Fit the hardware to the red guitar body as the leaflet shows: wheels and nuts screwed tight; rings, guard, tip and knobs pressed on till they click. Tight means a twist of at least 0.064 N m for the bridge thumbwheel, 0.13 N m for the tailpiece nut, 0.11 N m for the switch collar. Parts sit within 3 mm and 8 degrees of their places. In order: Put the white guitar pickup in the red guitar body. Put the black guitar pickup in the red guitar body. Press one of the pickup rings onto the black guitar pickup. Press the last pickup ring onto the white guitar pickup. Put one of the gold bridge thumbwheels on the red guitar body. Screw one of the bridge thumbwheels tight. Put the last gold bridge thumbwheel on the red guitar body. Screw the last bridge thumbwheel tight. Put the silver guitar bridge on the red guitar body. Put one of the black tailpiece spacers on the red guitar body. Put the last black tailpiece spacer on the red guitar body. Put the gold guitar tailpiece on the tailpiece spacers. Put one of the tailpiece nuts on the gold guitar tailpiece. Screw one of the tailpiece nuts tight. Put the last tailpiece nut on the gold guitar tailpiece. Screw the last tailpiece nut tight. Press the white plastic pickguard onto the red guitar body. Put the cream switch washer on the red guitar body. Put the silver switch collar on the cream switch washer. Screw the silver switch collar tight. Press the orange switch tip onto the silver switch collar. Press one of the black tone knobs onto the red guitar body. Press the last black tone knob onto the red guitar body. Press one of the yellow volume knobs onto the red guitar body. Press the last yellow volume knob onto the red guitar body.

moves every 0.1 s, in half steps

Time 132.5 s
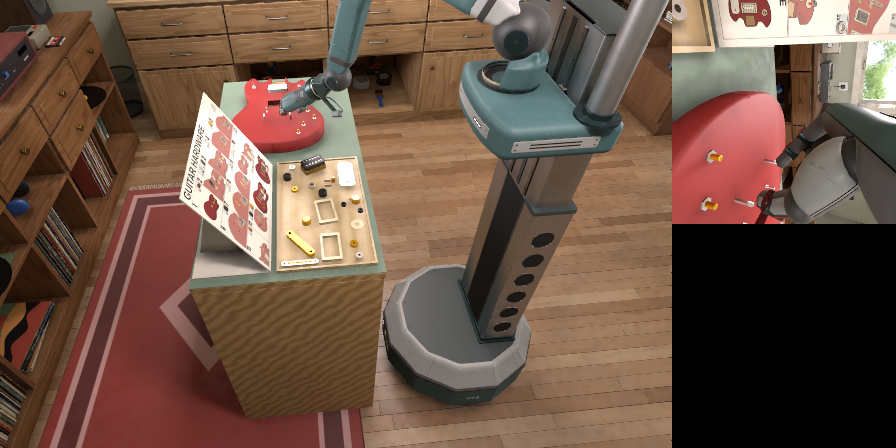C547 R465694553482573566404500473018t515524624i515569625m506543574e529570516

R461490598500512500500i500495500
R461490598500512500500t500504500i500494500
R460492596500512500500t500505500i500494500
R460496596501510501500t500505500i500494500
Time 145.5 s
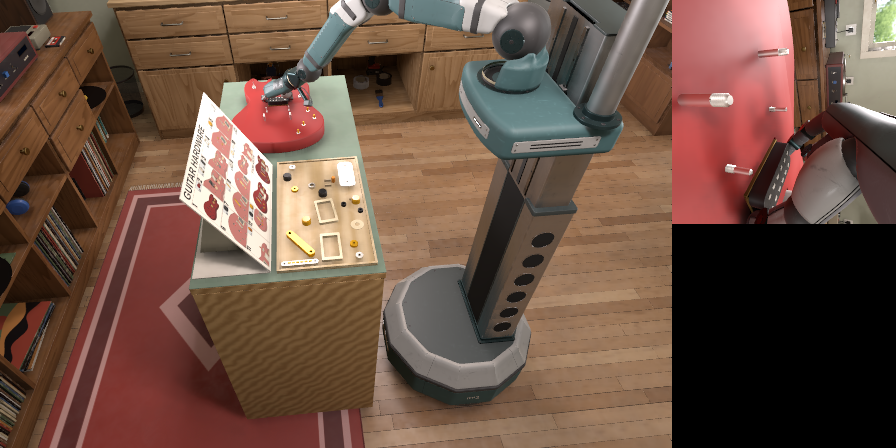C547 R449708596494577564400498494046t514505624i515587625m506545563e529602531

Rt500496500i500503500
Rt500494500i500505500
Rt501492500i500509500m500499505
Rt502492500i500506500m500498507
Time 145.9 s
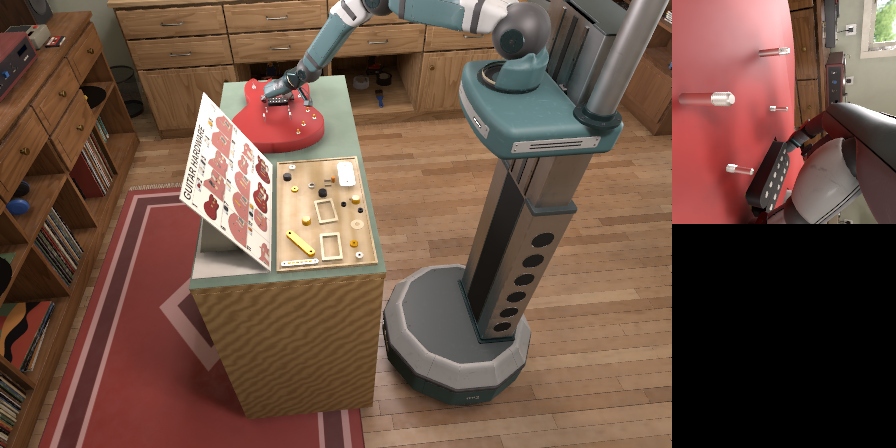C547 R448709596494577564400498494056t513498624i515594626m506545565e529602531

Rt503494500m500498507
Rm500500506
Rm500500505
hold
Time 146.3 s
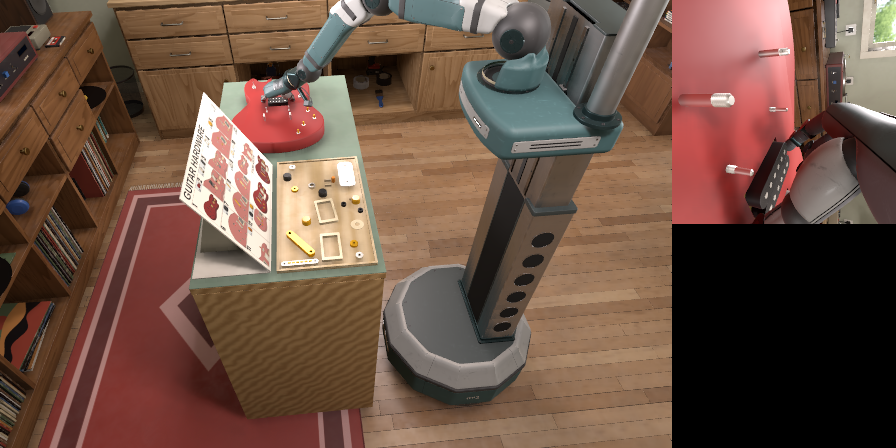C547 R448708596494577564400498494060t514494624i515595626m506543574e529602531

Rt503500500
Rt503501500
Rt503502500
hold
R499498499t502508501i500495500
R500478497t501508501
R502458489497500500500i500496500
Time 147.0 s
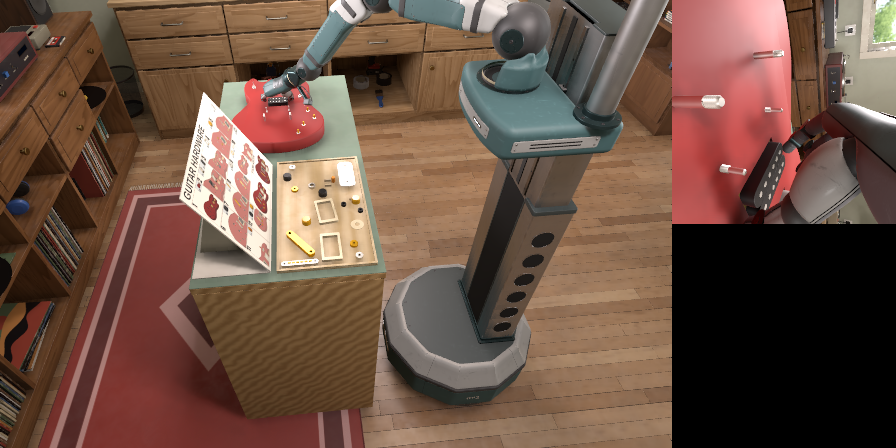C547 R448706595494577564400498493051t516501625i515591626m506543574e529600531

R511452461492502500500t499505500i499496500
R523462428486502501500t499504500
R530480408483502498500i500497500
R533494402481502496500
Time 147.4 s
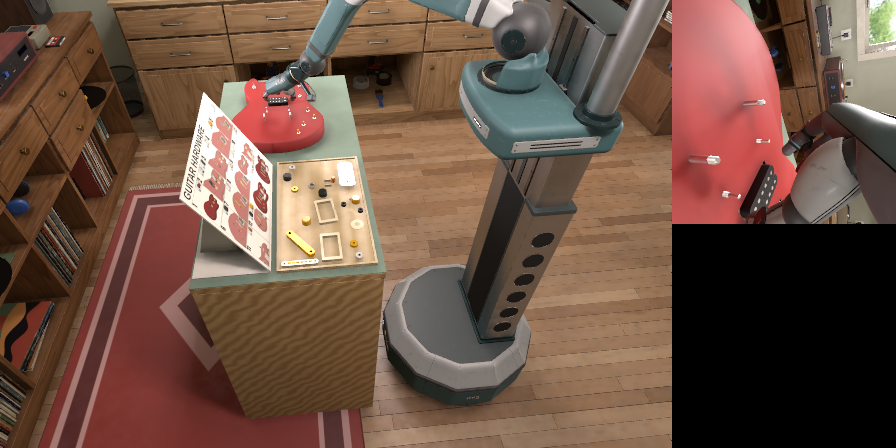C547 R452700583495582558400497495046t515505625i515588626m506543574e529586527

R533504400480502498500t501506500i501493500m500500499
R533506400482502499500t500502500i500498500m499500500
R533508400483502498500t500508500i500492500m500500498
R534510398483500498500t500499500i500504500m500500501
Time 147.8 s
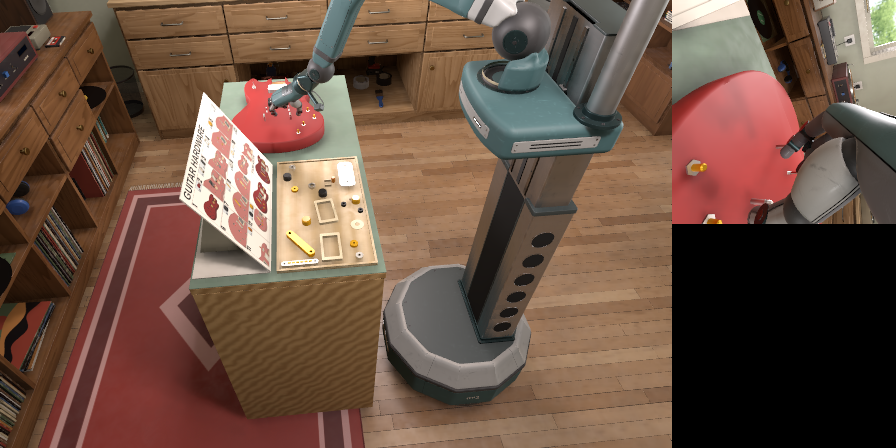C547 R460701559496589546400498496037t515510625i515581626m506543573e528577520

R534510398483500498500i500504500
R533510397483500498500
R531510398484500499500
R531510398486498498500
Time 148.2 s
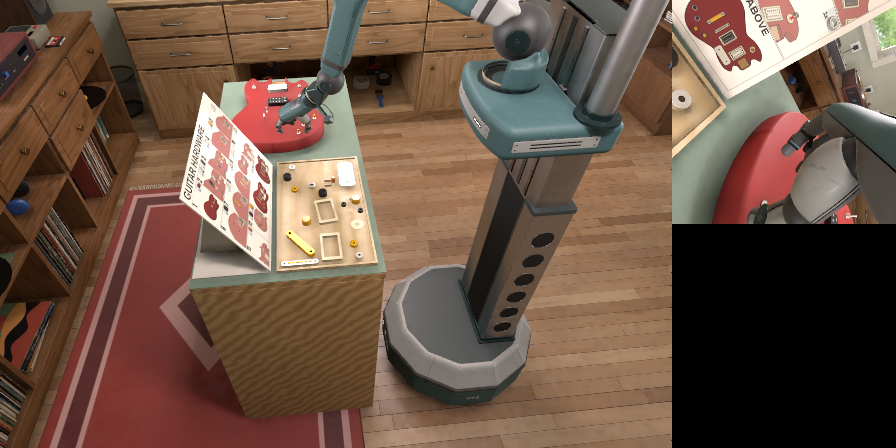C547 R467703538497593536400498497042t516508625i515586626m506543574e527571512

R531510398486498498500
R533510397486498498500
R533510397486498498500
R531510395486496498500
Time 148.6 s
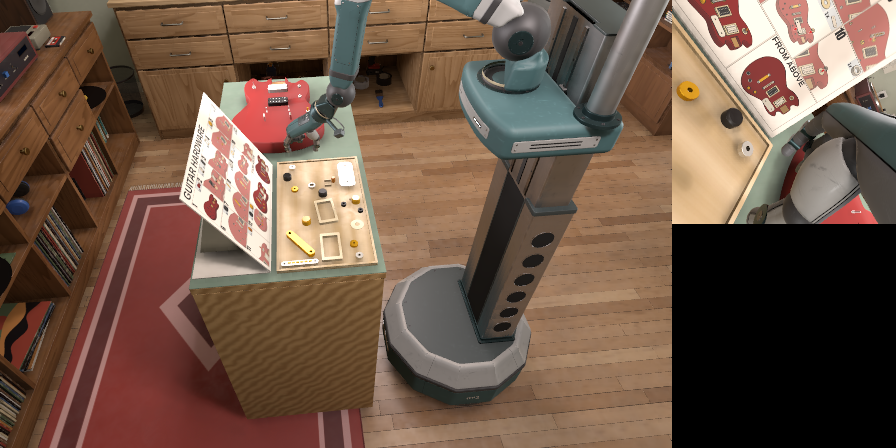C547 R474705517497596526400499495043t516508625i515587626m506543574e525569503

R531508395486496498500
R531510395486494498500
R531510395487494499500
R534510395489492498500
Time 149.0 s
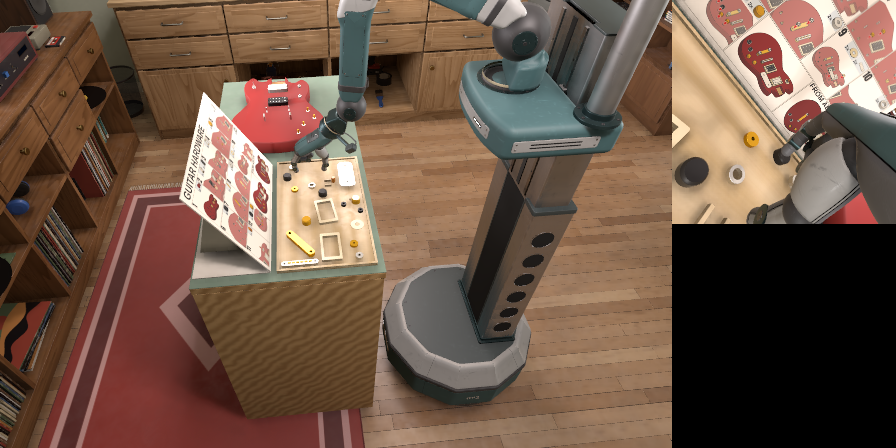C547 R481707496497598517400499491043t516507625i515587626m506543574e523568493

R534510395489492498500
R531510395489490498500
R530510400489490498500
R526508410489492498500
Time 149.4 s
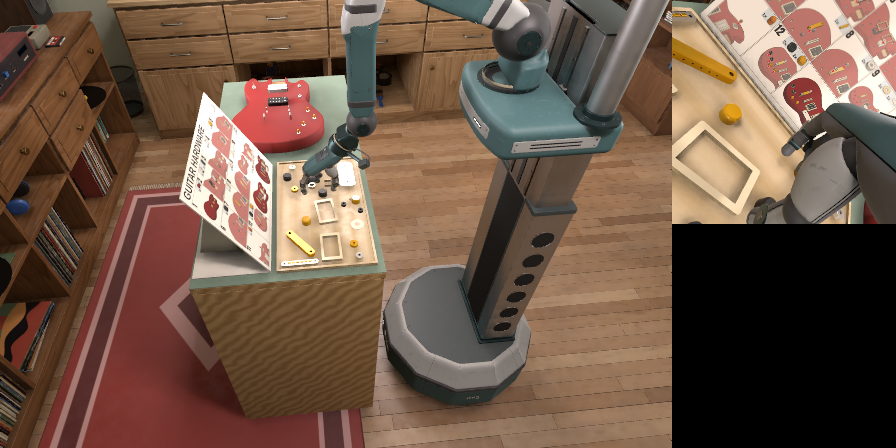C547 R487709475498600510401500484043t516507625i515587626m506543574e521568480

R523506431491494498500
R515504454494496497500
R507502474
hold
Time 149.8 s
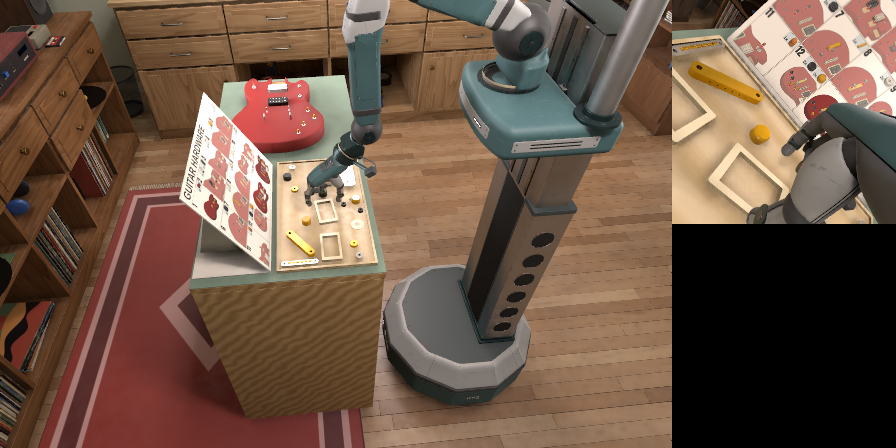C547 R490710467499600506402500482043t516507625i515587626m506543574e521569473

hold
hold
R501516499
R503534500501498501500
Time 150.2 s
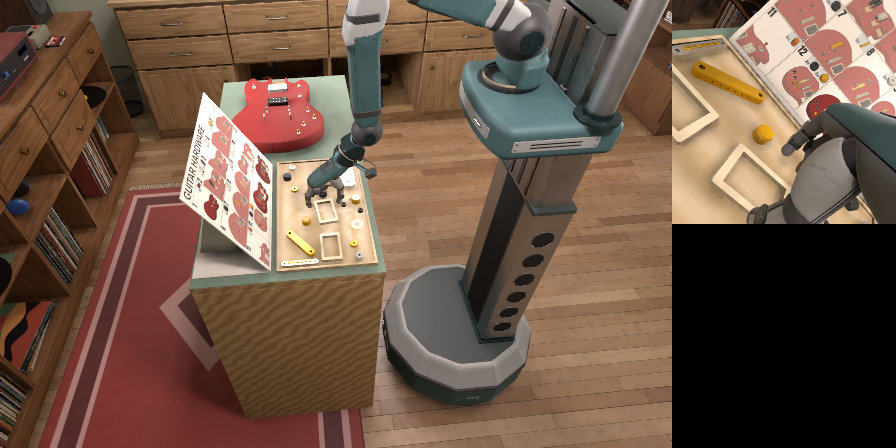C547 R490712467499600506402500482043t516507625i515587626m506543574e521570473

R503538500
R501528501500500500500
R500516500
hold
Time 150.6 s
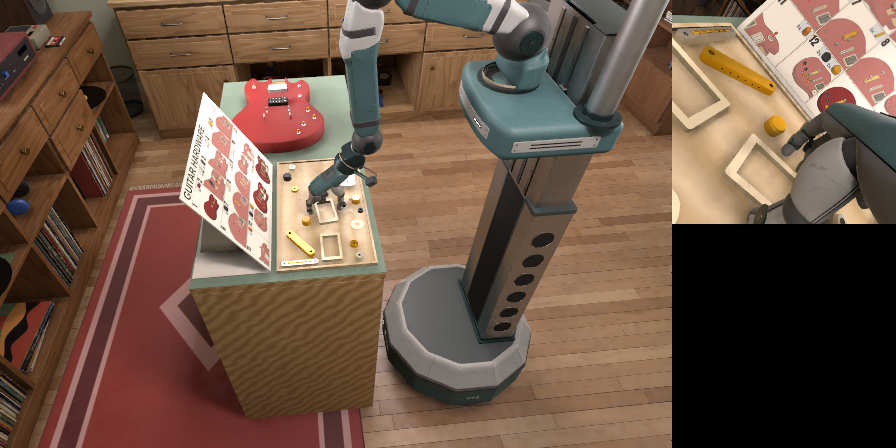C547 R490717467499600506402500481043t516507625i515587626m506543574e518576473

R500500500
hold
Rt500504500i500496500
hold
Ri500496500
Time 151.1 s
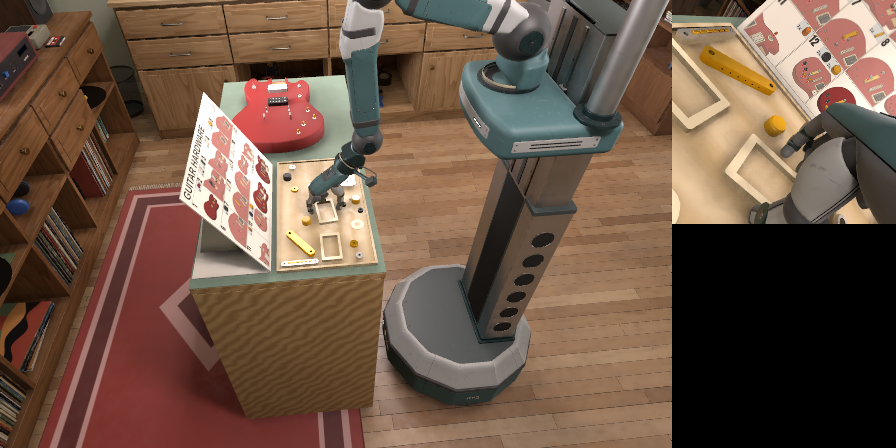C547 R490717467499600506402500481038t516510625i515583626m506543574e518576473

Rt500503500i500496500
Rt500503500i500495500
Rt500503500i500495500
Rt500503500i500495500
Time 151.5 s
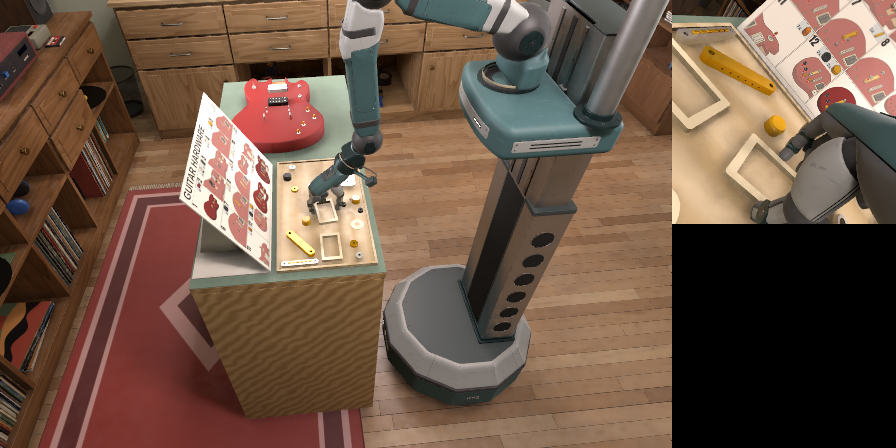C547 R490717467499600506402500481032t515513625i515578626m506543574e518576473

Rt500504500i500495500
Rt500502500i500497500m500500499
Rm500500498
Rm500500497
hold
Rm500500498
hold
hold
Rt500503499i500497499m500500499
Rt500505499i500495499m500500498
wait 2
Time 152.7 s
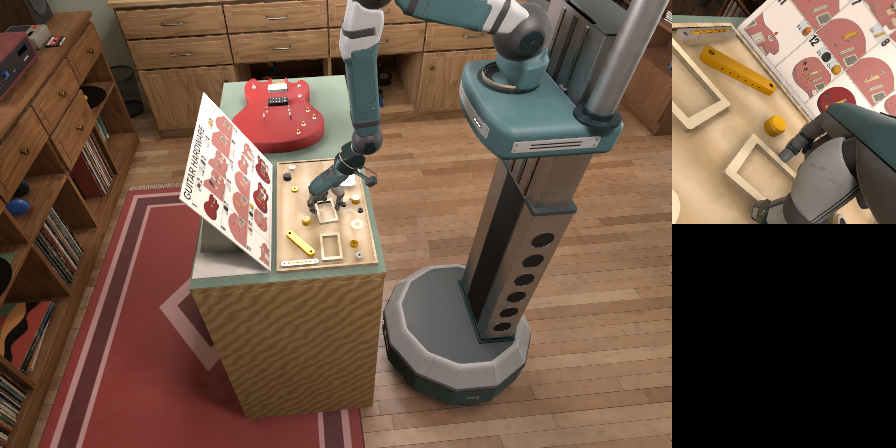C547 R490717467499600506402500481031t515514624i515576625m506544569e518576473

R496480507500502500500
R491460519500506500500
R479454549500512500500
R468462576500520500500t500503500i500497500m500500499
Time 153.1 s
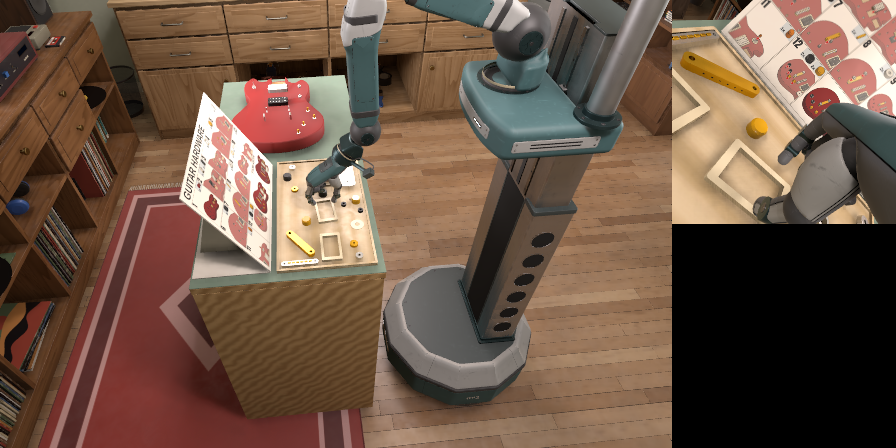C547 R488711471499600506401500485026t515518624i515573625m506543569e521570476

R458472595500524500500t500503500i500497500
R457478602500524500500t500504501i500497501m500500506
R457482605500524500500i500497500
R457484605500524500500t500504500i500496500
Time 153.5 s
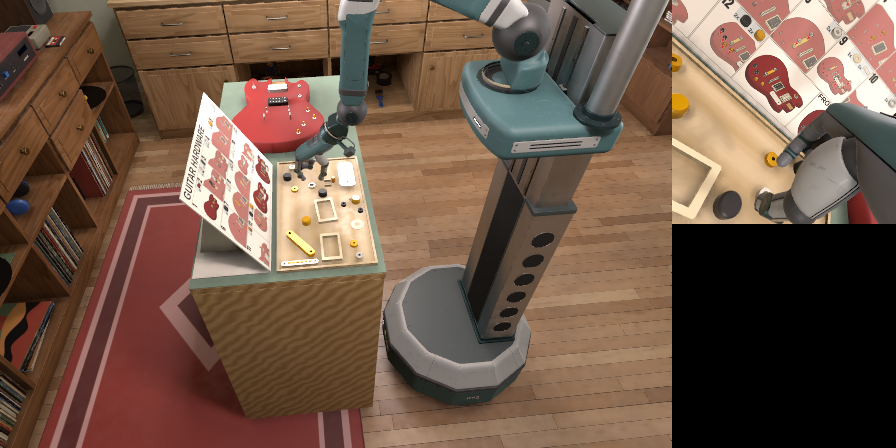C547 R480706491500600506400500503020t515521625i515570625m506543573e523566489

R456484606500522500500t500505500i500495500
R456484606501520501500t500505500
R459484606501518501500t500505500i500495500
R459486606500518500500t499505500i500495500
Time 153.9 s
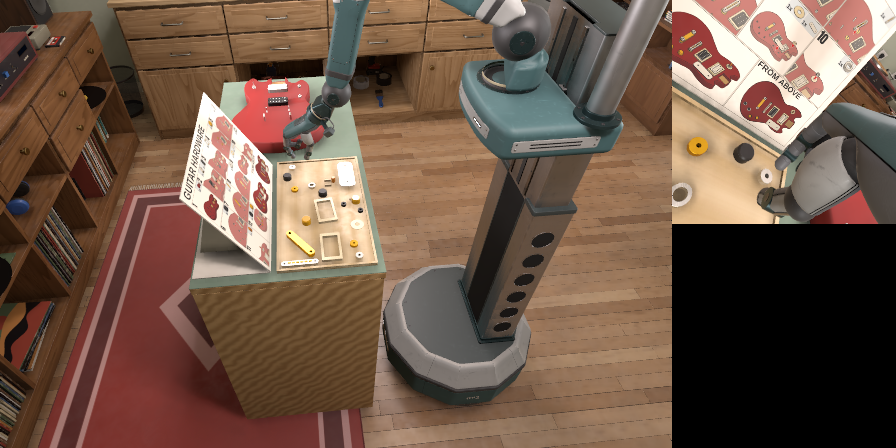C547 R471703512501600506402500518013t516527625i515565626m506543574e525566500

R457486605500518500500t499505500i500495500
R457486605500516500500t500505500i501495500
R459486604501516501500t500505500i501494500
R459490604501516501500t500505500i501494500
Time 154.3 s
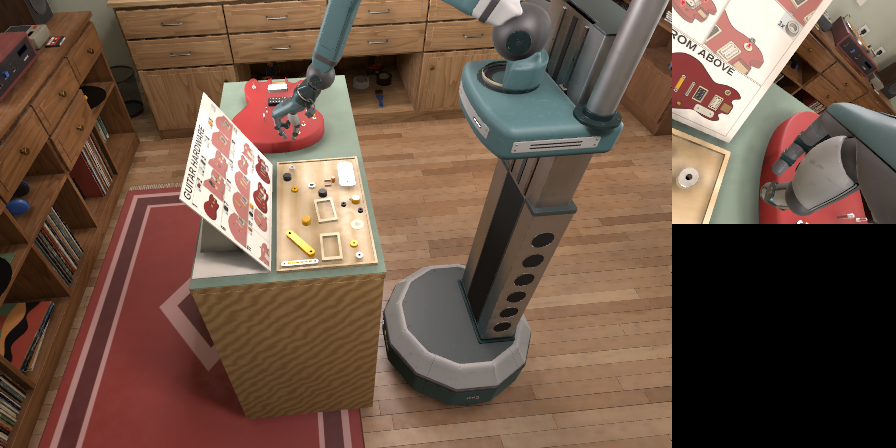C547 R462700533502600506405500530003t515532625i516558626m506543574e527569510

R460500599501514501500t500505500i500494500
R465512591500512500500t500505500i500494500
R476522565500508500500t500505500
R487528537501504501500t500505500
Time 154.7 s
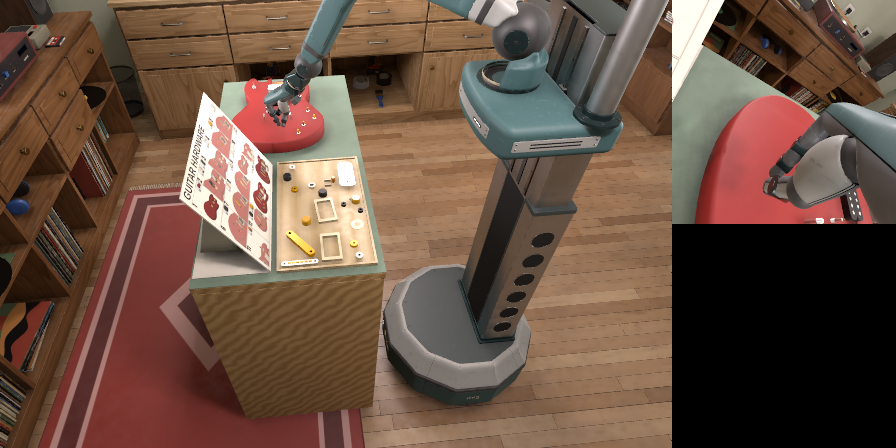C547 R455702550503600505407501538000t515538625i517552626m506543574e526577517

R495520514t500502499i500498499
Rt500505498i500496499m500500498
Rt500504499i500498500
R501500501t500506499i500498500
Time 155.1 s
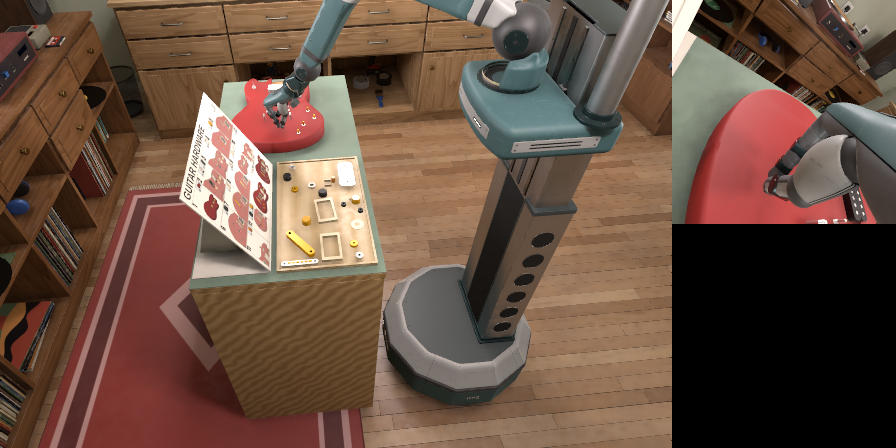C547 R454705552502600506408500538000t515539625i517550625m506544573e526580518

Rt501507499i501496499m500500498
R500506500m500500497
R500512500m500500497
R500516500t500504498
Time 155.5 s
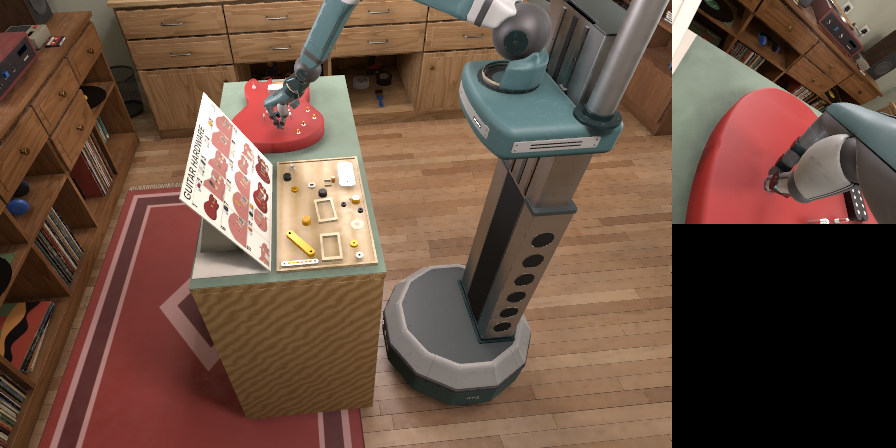C547 R454706552502600506408500538000t515541625i517552626m506544570e525581519

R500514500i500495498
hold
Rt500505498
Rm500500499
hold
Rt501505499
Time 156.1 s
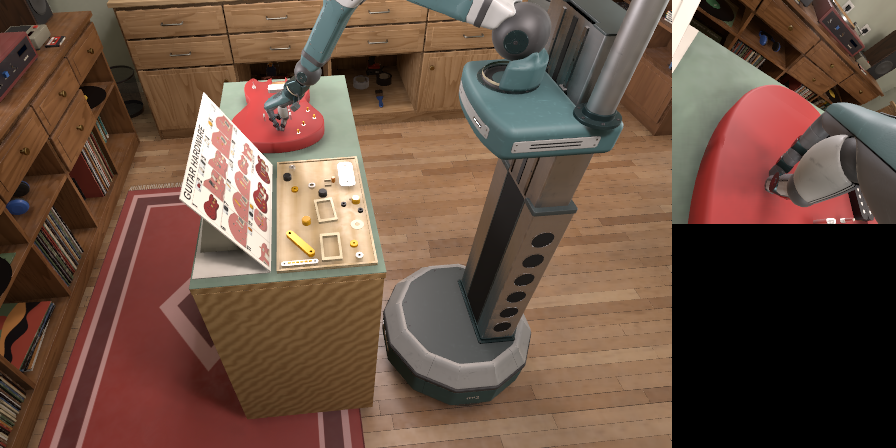C547 R454708552502600506408500538000t515540624i517551625m506544569e525582519

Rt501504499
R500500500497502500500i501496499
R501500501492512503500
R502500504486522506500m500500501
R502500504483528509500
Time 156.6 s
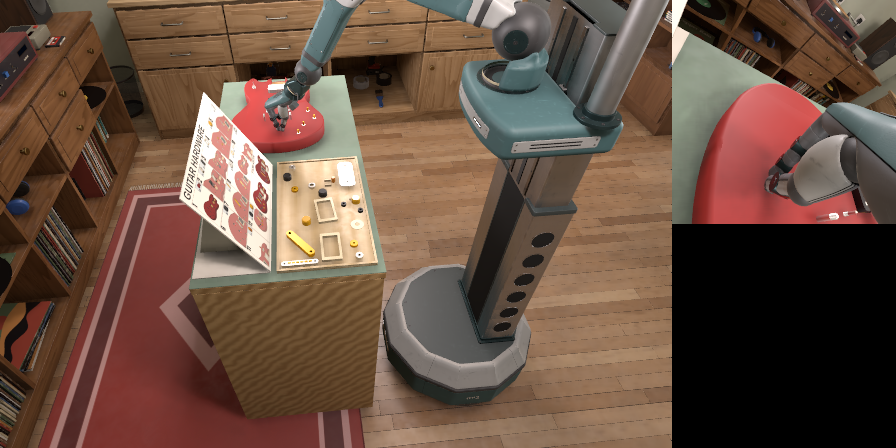C547 R454708552500600501411500546000t515540624i517552626m506544569e525582519

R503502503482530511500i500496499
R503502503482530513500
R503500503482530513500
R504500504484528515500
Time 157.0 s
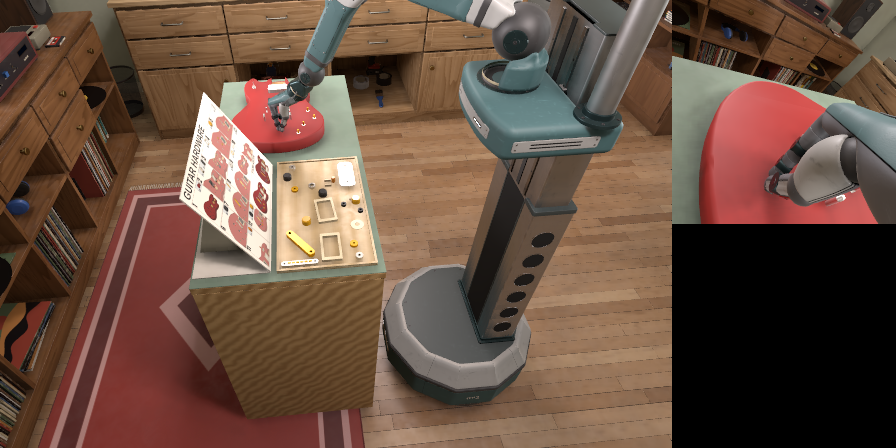C547 R454708552490599489423500564000t515540624i517551625m506544569e526582520

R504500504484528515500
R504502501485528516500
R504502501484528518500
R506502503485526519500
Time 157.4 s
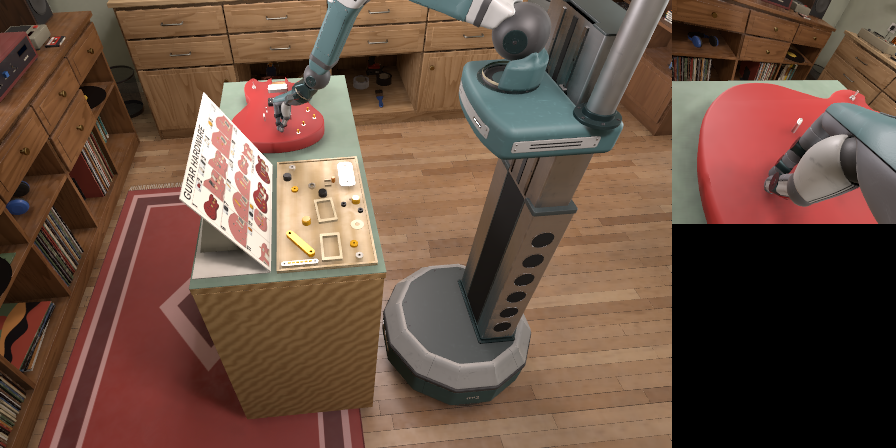C547 R454708553476595481437500578000t515540624i517551625m506544569e526583521

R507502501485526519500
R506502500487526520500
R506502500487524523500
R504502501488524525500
